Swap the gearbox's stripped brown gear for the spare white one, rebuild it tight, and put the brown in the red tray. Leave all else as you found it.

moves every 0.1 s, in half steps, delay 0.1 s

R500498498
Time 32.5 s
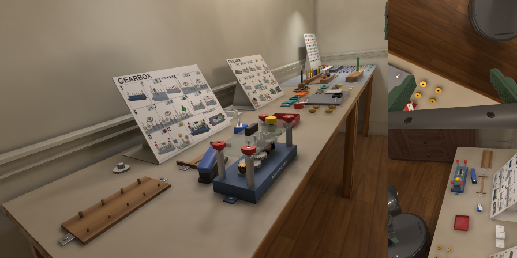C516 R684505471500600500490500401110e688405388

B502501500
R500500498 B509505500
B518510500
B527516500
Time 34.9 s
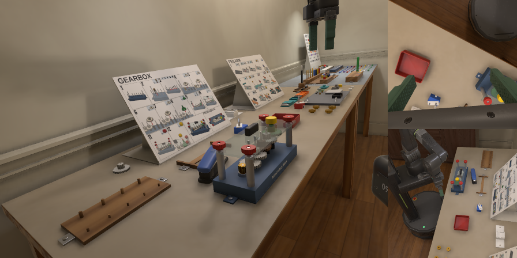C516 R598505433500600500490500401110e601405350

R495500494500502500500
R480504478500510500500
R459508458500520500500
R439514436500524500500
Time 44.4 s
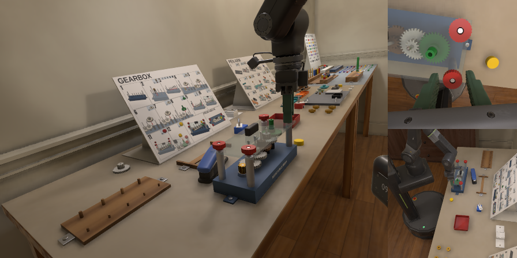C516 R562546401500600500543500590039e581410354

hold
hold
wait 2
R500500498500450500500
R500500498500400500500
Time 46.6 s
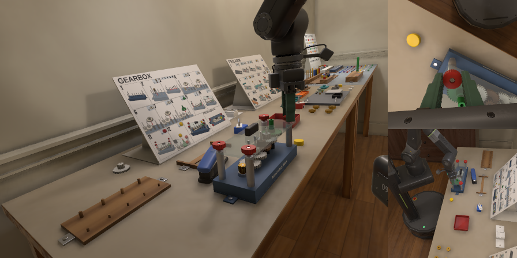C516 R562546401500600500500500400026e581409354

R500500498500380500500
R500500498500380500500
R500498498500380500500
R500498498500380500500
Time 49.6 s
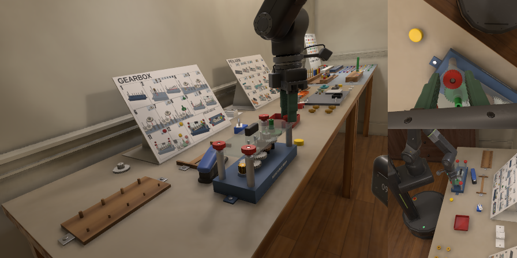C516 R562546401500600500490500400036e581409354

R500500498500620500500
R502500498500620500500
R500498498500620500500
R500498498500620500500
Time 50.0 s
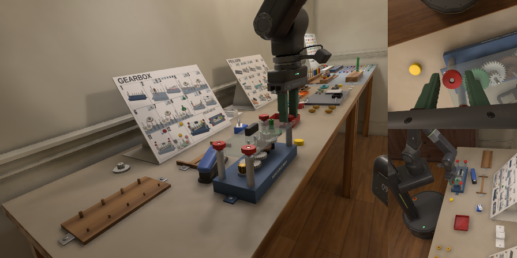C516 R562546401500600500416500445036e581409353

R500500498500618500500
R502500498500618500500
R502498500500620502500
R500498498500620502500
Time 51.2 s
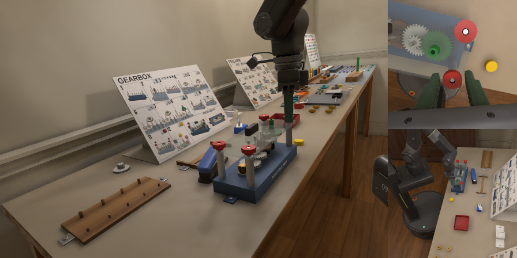C516 R562546401500600500538500593036e581409354

hold
R500498498500500500500
hold
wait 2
R500498498500450500500
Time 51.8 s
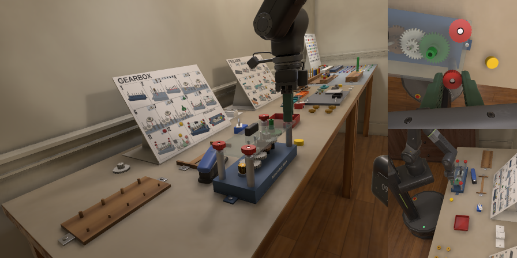C516 R562546401500600500543500590026e581409354

R500498498500400500500
R500498498500382500500
R500498498500382500500
R500498498500380500500
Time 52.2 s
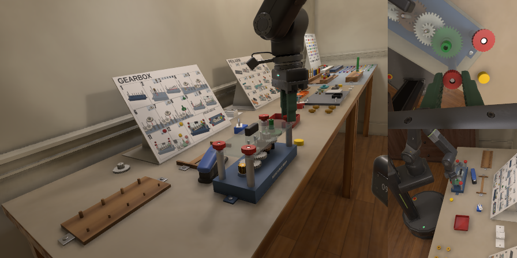C516 R562546401500600500486500599026e581409354

R500498498500380500500
R500498498500380500500
R500498498500380500500
R500498500500380500500
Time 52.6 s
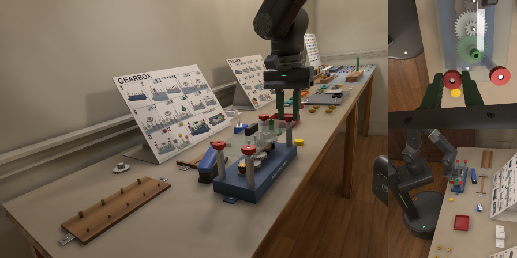C516 R562546401500600500414500552026e581409353

R500498500500380500500
R500498500500380500500
R500498500500380500500
R500498498500380500500
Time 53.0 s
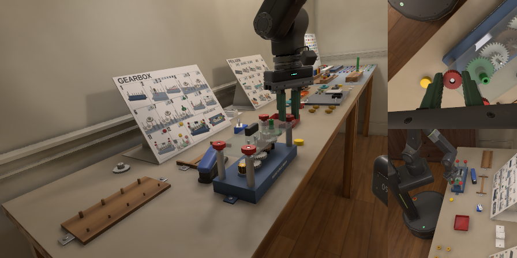C516 R562545401500600500406500466026e581409353

R500498498500380500500
R500498498500380500500
R500498498500380500500
R500498498500380500500
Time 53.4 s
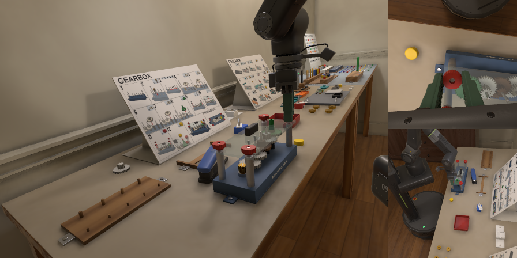C516 R562545401500600500467500406026e581409353

R500498498500380500500
R500498498500380500500
R500498498500380500500
R500498498500380500500
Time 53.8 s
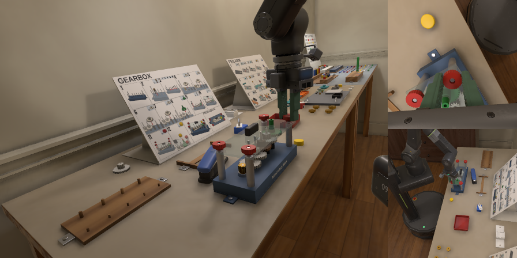C516 R562545401500600500553500415026e581409353

R500498498500380500500
R500498498500380500500
R500498498500388500515
R500498498500424500510
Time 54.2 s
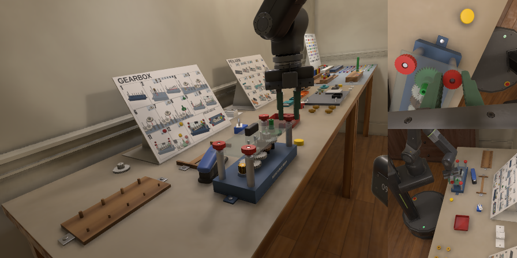C516 R562545401500600500599500488026e581409353

R500498498500464500500
R500498498500488500500
hold
hold
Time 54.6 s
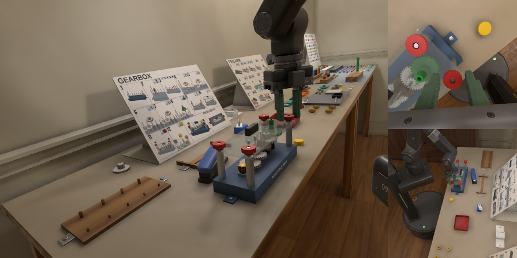C516 R562545401500600500597500524036e581409353

hold
hold
R502500498500550500500
R502500498500598500500
R500498498500618500500
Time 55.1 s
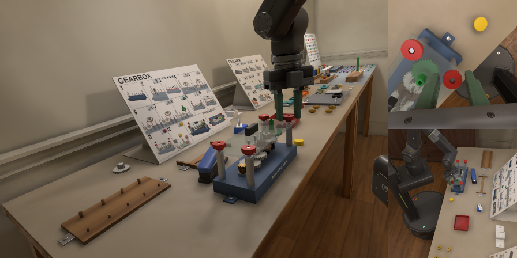C516 R562545401500600500600500500036e581409353

R500498498500620500500
R500500498500620500500
R502500498500620500500
R500498498500620500500
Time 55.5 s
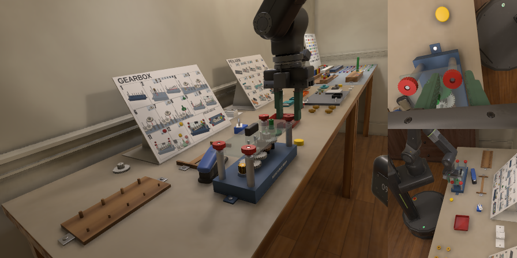C516 R562545401500600500563500422036e581409353

R500498498500620500500
R500500498500620500500
R502500498500620500500
R502498498500620500500
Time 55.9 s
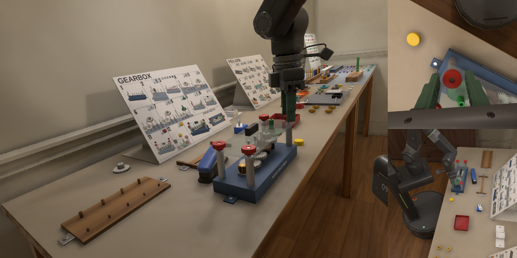C516 R562545401500600500479500402036e581409353

R500498498500620500500
R500500498500618500500
R500500500500618500500
R502498498500620500500
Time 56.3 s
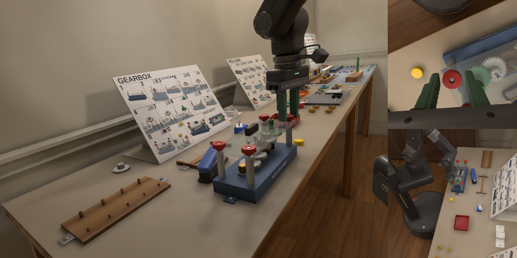C516 R562545401500600500411500454036e581409353

R502498498500620500500
R500500498500620500500
R500500498500620500500
R500498498500620500500
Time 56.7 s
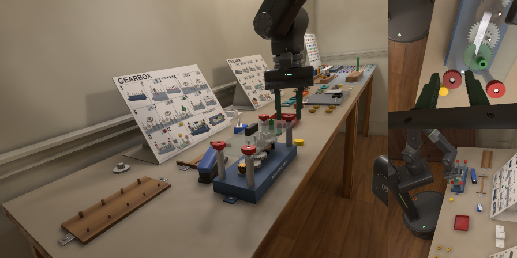C516 R562545401500600500409500541036e581409353

R500498498500620500500
R500500498500620500500
R502500498502620500500
R502498500502620500500
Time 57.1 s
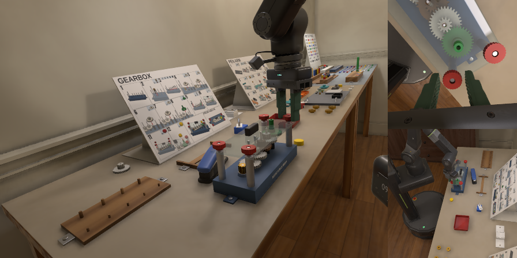C516 R562545401500600500474500597036e581409353

R500498498500612502480
R500500498500576502500
R500500498500536500500
hold
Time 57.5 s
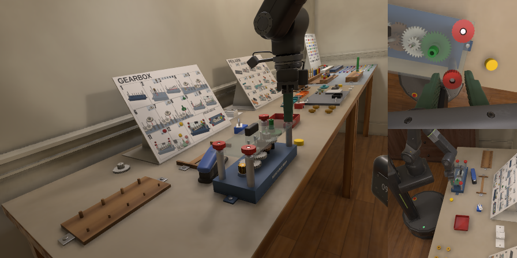C516 R562545401500600500540500592027e581409353

R500498498500502500500
hold
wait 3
R500498498500450500500
R500498498500402500500
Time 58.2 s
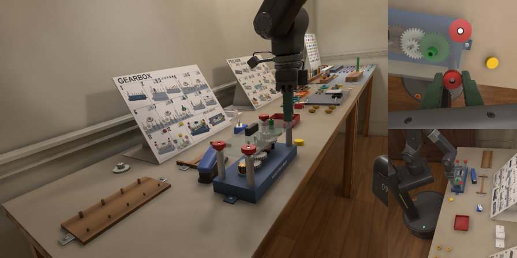C516 R562545401500600500542500591026e581409353

R500498498500382500500
R500498498500380500500
R500498498502380500500
R500498498502380500500
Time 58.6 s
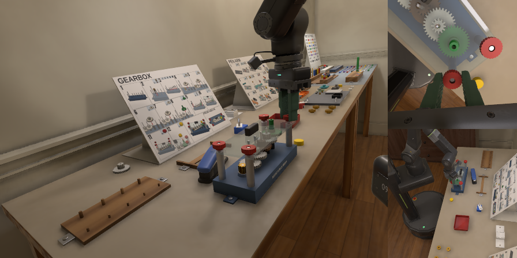C516 R562545401500600500465500594026e581409353

R500498498500380500500
R500498498500380500500
R500498498500380500500
R500498498500380500500
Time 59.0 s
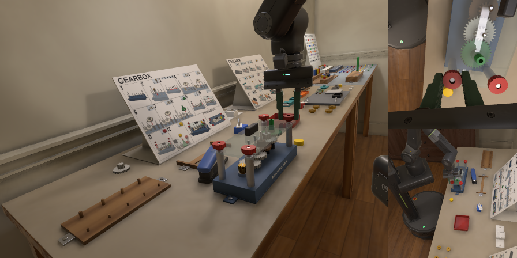C516 R562545401500600500405500531026e581409353

R500498498500380500500
R500498498500380500500
R500498498500380500500
R500498498500380500500
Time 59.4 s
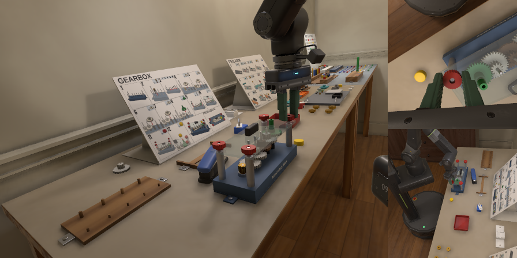C516 R562545401500600500416500446026e581409353

R500498498500380500500
R500498498500380500500
R500498498500380500500
R500498498500380500500
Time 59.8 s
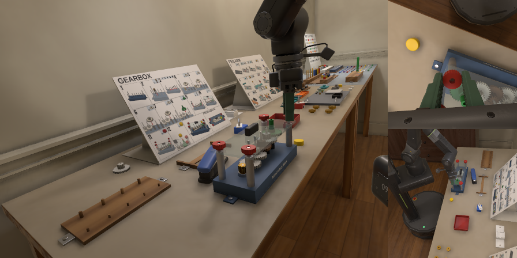C516 R562545401500600500489500401026e581409353

R500498498500380500500
R500498498500380500500
R500498498500380500500
R500498498500380500500
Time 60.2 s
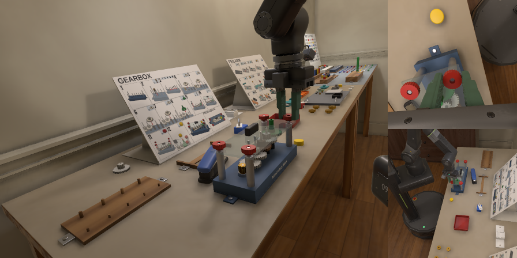C516 R562545401500600500570500429026e581409353

R500498498500380500500
R500498498500388500515
R500498498500424500509
R500498498500464500500
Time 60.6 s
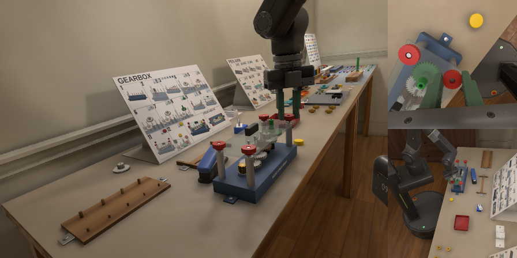C516 R562545401500600500600500508026e581409353

R500498498500488500500
hold
hold
hold
